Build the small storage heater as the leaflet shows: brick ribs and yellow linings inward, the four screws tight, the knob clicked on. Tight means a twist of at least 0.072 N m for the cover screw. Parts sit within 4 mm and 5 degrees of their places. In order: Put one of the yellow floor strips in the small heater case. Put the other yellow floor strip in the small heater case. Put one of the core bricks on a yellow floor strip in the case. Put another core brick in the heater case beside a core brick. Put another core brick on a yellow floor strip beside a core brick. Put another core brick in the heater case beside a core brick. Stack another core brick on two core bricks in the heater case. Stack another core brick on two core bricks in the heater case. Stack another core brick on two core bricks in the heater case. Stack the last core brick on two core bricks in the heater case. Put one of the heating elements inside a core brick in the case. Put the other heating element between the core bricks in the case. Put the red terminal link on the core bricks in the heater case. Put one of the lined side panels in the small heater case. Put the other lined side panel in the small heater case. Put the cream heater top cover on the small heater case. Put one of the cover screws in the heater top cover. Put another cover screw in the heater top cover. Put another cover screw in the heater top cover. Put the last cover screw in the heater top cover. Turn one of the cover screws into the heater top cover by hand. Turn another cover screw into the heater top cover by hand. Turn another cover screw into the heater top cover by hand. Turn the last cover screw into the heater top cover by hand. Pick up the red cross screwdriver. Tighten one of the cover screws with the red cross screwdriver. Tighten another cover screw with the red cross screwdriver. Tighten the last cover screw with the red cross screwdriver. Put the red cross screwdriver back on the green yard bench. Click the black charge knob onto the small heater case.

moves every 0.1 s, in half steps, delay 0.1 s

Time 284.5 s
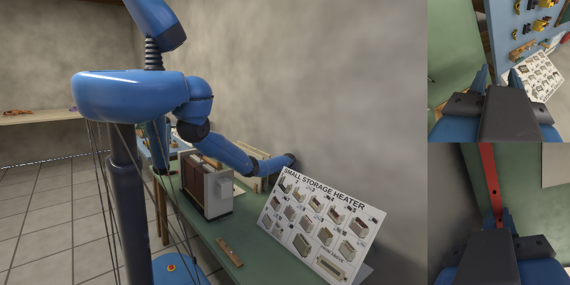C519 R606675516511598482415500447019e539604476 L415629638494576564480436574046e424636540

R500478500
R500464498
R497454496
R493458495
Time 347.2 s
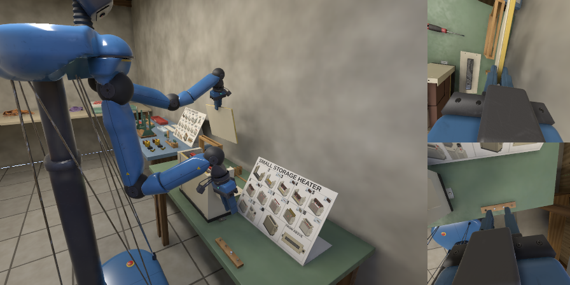C519 R516632435530595498555482419027e425607438 L502566616500593536581480554012e437547565

B479541500
B480537500
B482533500
B485528500
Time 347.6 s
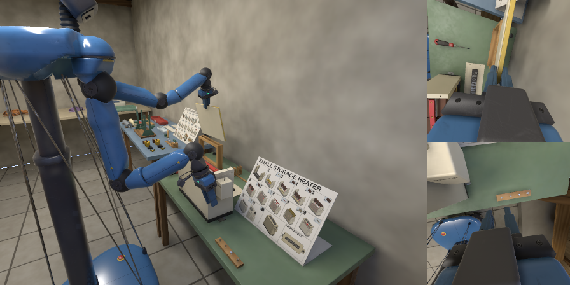C519 R498632445530595498555481419027e407607449 L484566627500593535581480554012e419547576

B488523500
B491517501
B494512500
B497506500
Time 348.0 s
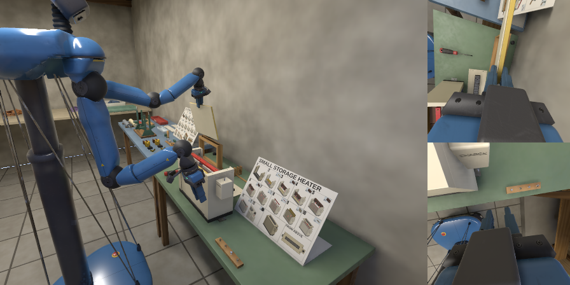C519 R487632451530595498555481419027e397607455 L473565633500593536581479555012e409547582

hold
hold
hold
hold
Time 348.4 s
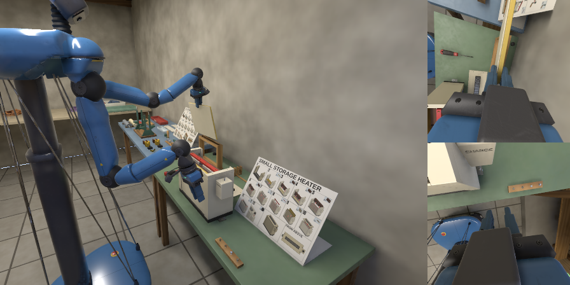C519 R487632452530595498555481419027e396607455 L472566633500593536581480555012e407547583

hold
hold
hold
hold
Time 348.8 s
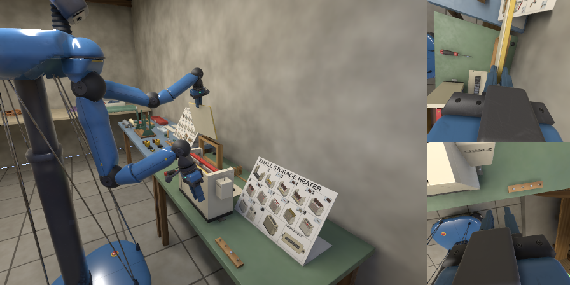C519 R486632452530595498555481419027e396607455 L472566633500593536581480555012e407547583

hold
R500498498 L506490487500510500500
L515488475496524503500
L528484456495540505500
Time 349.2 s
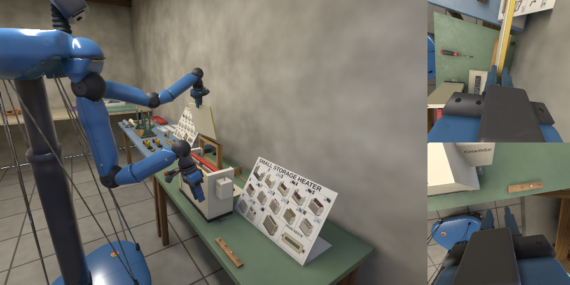C519 R487632452530595498555482419027e396607455 L473566633500594535583480552012e407547582

R498494498 L537480438495554505500
L541480429495560505500
L541480427493562507500
L539478425495562505500
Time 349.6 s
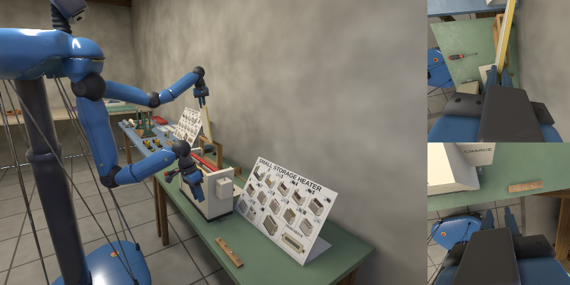C519 R487632452530595498555482419027e396607455 L480564621508595529598487517012e410546578

L535476426496562503500
L533478426496564503500
L530476425497564505500
L528476423498564502500
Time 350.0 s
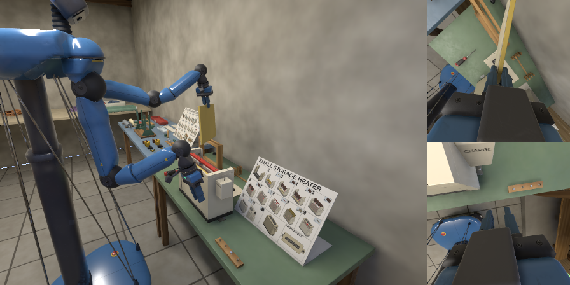C519 R487632452530595498555482419027e396607455 L489562604516597520594491468012e412543572

L528474421498564500500
L523474420498562500500
L521474421500562498500
L517474419499564496500
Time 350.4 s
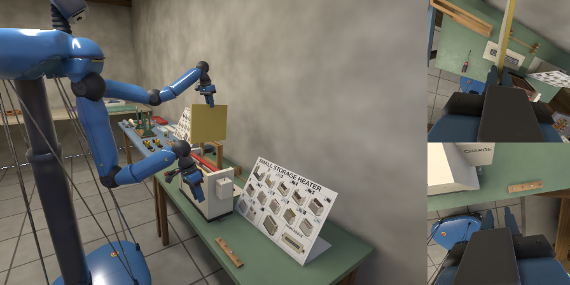C519 R487632452530595499555482419027e396607455 L495558587521597509567492427012e415541566

L515472420501564496500
L513474418501564496500
L509476419501562496500
L507478419501562494500
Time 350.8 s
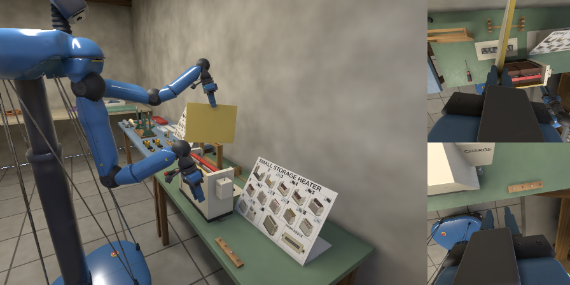C519 R487632452530595499555482419027e396607455 L499555569526597498523491403012e416539560

L505480420500564492500
L503484418500564492500
L500490416500562492500
L496496417500562492500
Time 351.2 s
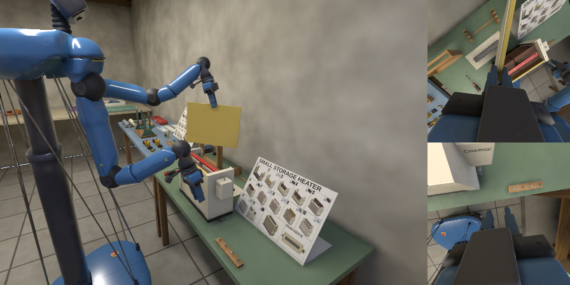C519 R487632452530595499555482419027e396607455 L501553551527595485473493404012e417539554

L492500418502562491500
L491502420502560489500
L489504423498558488500
L489500443498544490500
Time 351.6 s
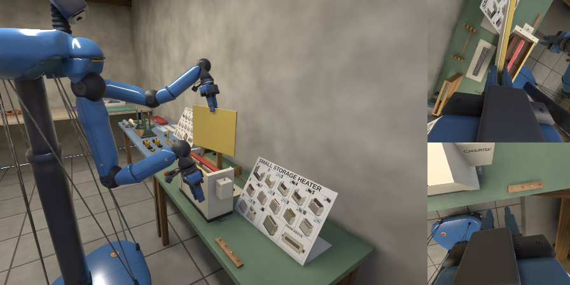C519 R487632452530595499555482419027e396607455 L500555533524593474430498428012e417540548

L489496465499526494500
L493492485500512498500
hold
L498490500
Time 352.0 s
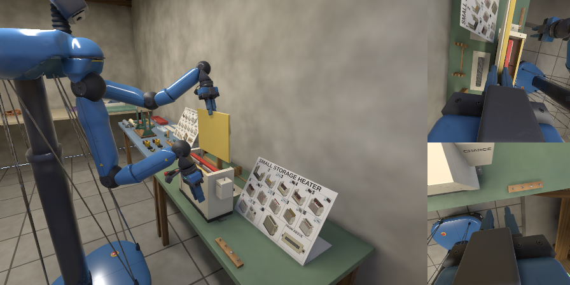C519 R487632452530595499555482419027e396607455 L498556524521592467415500447012e417542545

hold
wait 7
L496490503
hold
hold
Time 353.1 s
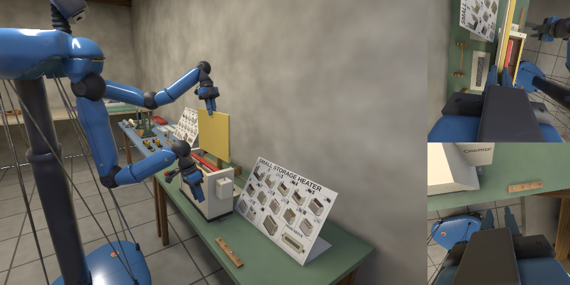C519 R487632452530595499555482419027e396607455 L498556524521592467415500447012e417542545

hold
L495494495500502500500
L492500491
L493508493
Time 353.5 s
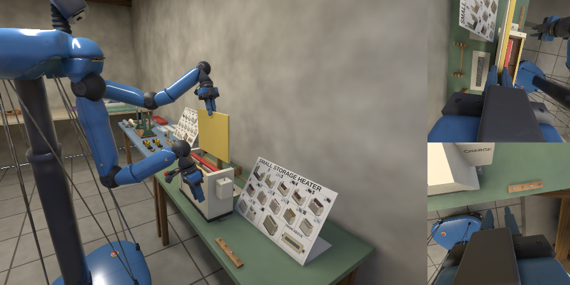C519 R487632452530595499555482419027e396607455 L498557523521592467415500447012e417542545

L494512501
L492506510
L491498516
L496496509500500502500
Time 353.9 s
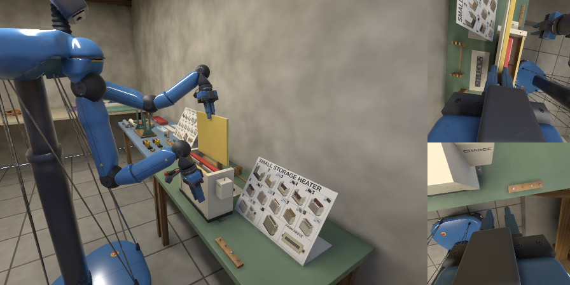C519 R487632452530595499555482419027e396607455 L497561524521592467415500447012e415546545

L502502500505500503500
L505504493509500504500
L506504491509500504500
L512498498507502505500
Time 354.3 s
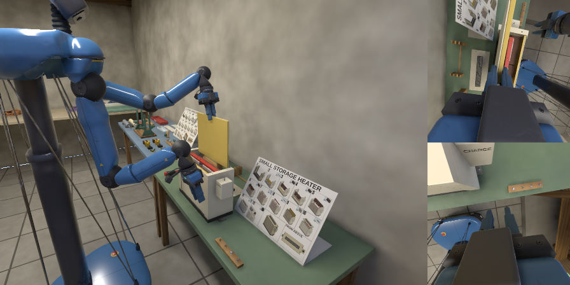C519 R487632452530595499555482419027e396607455 L498563523519593469415500447012e416545544

L516494507
L510500508
L501510506
L498514502
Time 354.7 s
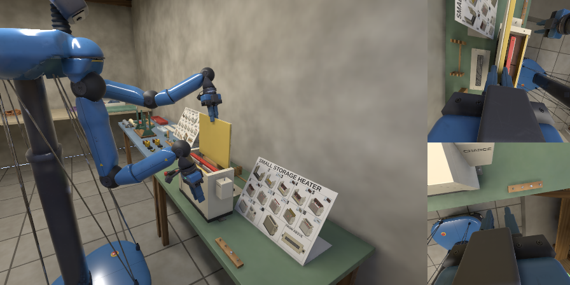C519 R487632452530595499555482419027e396607455 L501566523517594470415498447012e417540544

L498518502
L498536500
L498556498
L496570499
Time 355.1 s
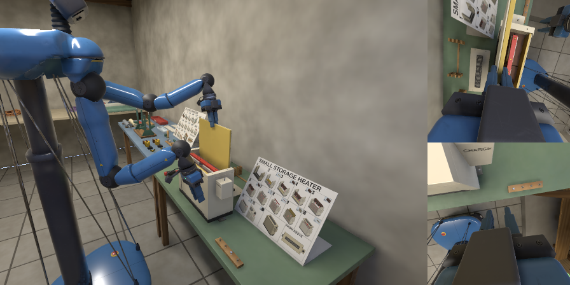C519 R486632452530595499555482419027e396607455 L501574523517594470415499447012e416545544

L496574499
L496580501
L498584500
L498586500
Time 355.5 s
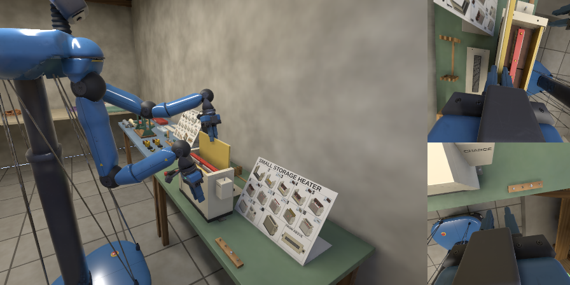C519 R486632452530595499555482419027e396607455 L500593523518594471415500447012e412554543

L498582500
L496570501
L498554502
L498532502
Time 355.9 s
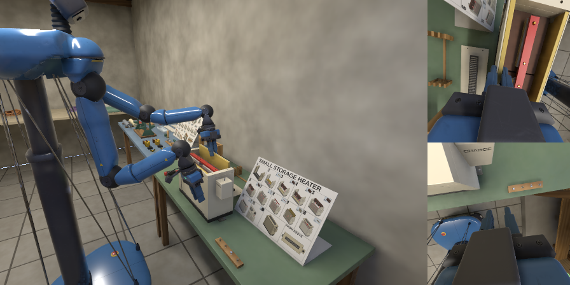C519 R487632452530595499555482419027e396607455 L500613523518594471415500448012e410559543

L498512502
L498502502
L498498502
L498494500
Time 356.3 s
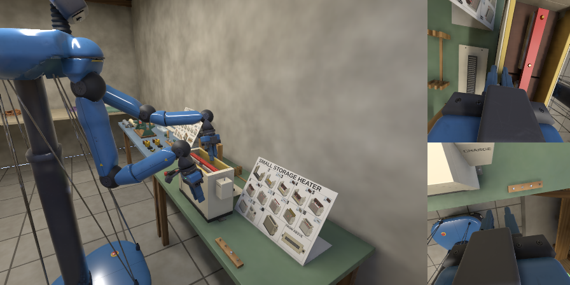C519 R486632452530595499555482419027e396607455 L500618523518594471415500447012e410559543

L498492502
hold
hold
L498496500500502500514
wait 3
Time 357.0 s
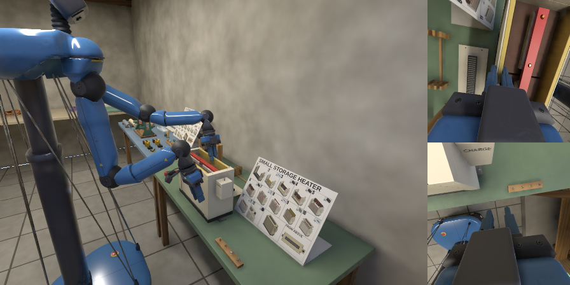C519 R486632452530595499555482419027e396607455 L500618523518594471415500447012e410559543

hold
L498496500
L498484500500500500500
L500464500
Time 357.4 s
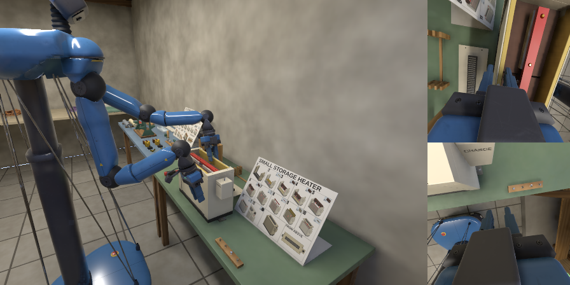C519 R486632452530595499555482419027e396607455 L500618523518594471415500448026e410559544

L500450500
L498446500
L498458500
L500478500
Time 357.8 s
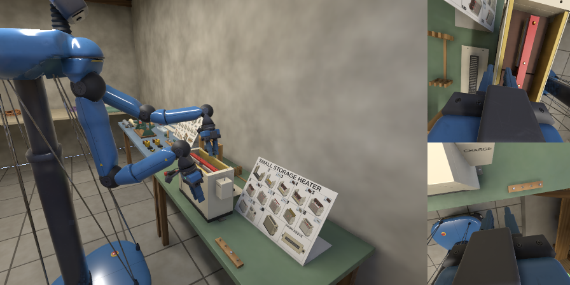C519 R486632452530595499555482419027e396607455 L500609523518594471415500448026e410559544

hold
hold
hold
hold
hold
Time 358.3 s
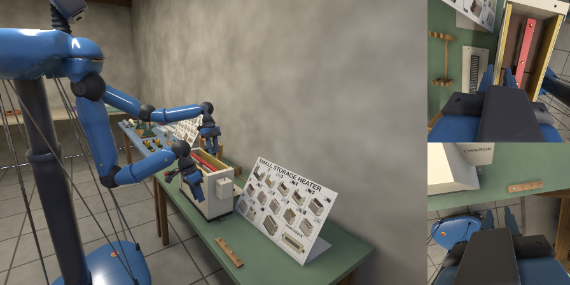C519 R486632452530595499555482419027e396607455 L500607523518594471415500448026e410559544

hold
L502496500
hold
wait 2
R498492500 L498492500
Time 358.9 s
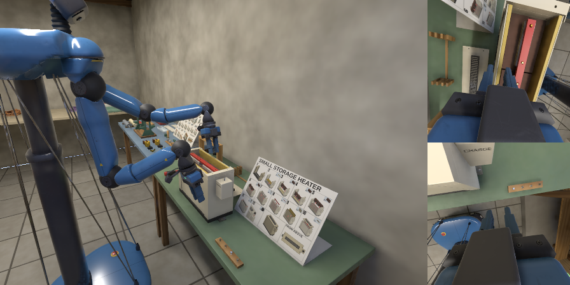C519 R486632452530595499555482419027e396607455 L500607523518594471415500448026e410558543

R498484500e500488500 L498482500e498492500
R500470500e500474500 L500470500e498476500
R500458500e500464500 L500458500e500464500
R500448500e504460499 L498450498e500462500
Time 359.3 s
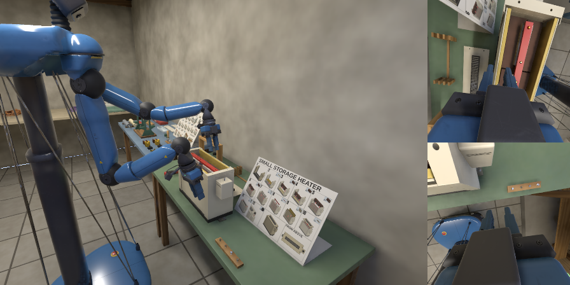C519 R486628452530595499555482419027e396605455 L500603523518594471415500448026e410556544

R500446500e504460499 L498446500e500460500
R498452500e502460500 L500452500e500460500
R500456500e500462500 L500456500e500462500
R500460500e500462500 L500460500e500462500
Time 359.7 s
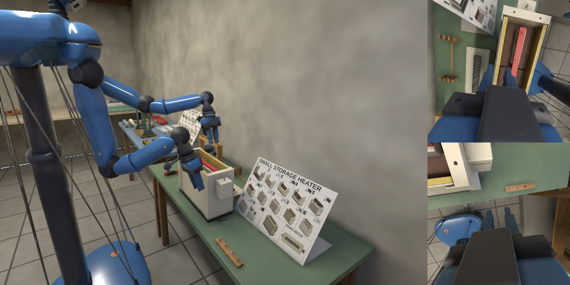C519 R486618452530595499555482419027e396596455 L500593523518594471415500448026e410547544

R500460500e498462500 L500458500e500462500
R500460500e498462500 L500458500e500462500
R500458500e498460500 L498458500e498464500
R498454500e500460500 L498456500e498462500
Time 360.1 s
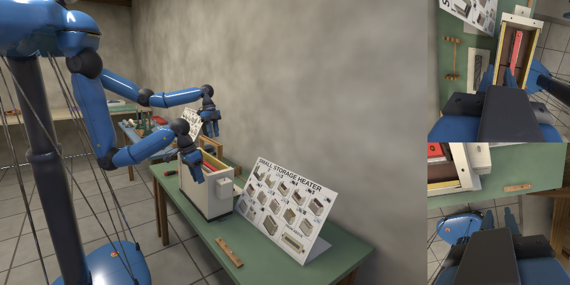C519 R487610452530595499555482419027e396587455 L500584523518594471415500448026e410538543

R498456500e498460500 L500456500e500460500
R500458500e498460500 L500458500e500460500
R500456500e500460500 L500456500e500460500
R500456498e500460500 L500456500e500462500
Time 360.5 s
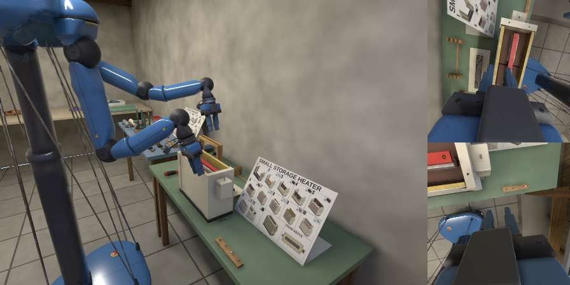C519 R486601452530595499555482419027e396578455 L500576523518594471415500448026e410529544

R500464498e496462501 L500462500e498462500
R498476500e494466501 L500474500e498470500
R498486500e496484501
hold
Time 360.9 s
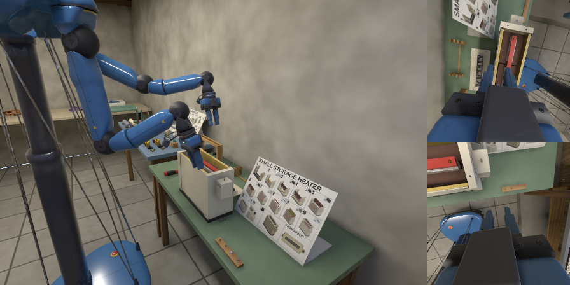C519 R486595452530595499555482419027e396570455 L500570523518594471415500448026e410521544

hold
hold
hold
L498494498
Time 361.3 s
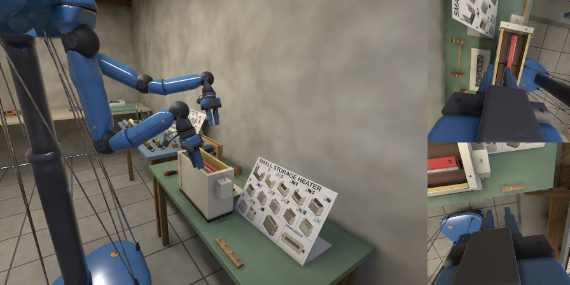C519 R486595452530595499555482419027e395570455 L500570523518594471415500448026e410521544

B502499500
B506497500
B510495500
B514493500
